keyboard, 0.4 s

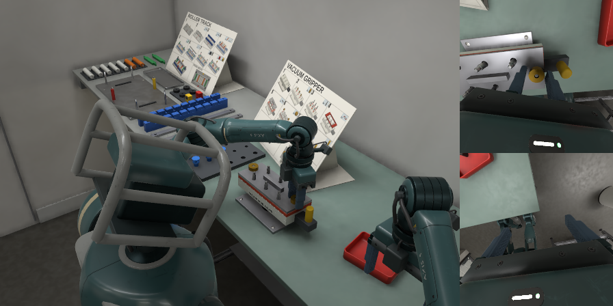R 296 621 512, 0 100 0, 57 0 -82, 110. L 172 725 892, 0 100 0, 27 0 -96, 38. Base. Camera 821, 0 54 84, 100 1 0

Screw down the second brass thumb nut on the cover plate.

L> q48
